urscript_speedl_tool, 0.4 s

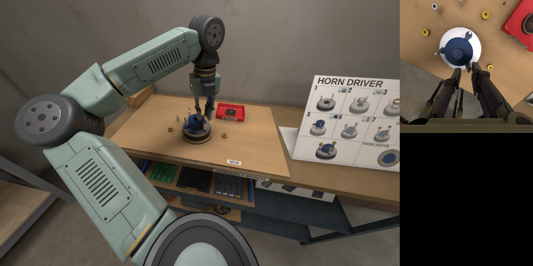R 14 301 402, 0 100 1, 94 0 33, 23. Base. Camera 437, 0 70 71, 100 0 0

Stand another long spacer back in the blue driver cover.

speedl(in_tool([0.191, -0.121, -0.011, -0.01, -0.01, 1.18]), a=5)
rq_move(207)
set_base([0.000, 0.000, 0.000])
